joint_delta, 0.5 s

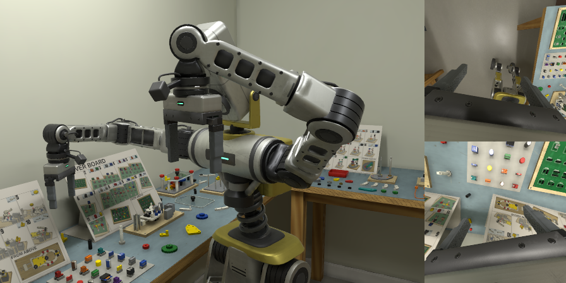R joints 103 79 -94 100 -86 98 -110, 401 -425 230, 0 1 -100, 76 65 0, 110. L joints 134 43 -97 86 -59 115 -133, 404 236 462, 0 0 -100, 0 -100 0, 110. Torso joints 448. Base. Camera 848 773 629, -66 -72 -19, -73 68 -2

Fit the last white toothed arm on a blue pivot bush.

R500501500501500500501500 L501501500502500500500500 B380497522
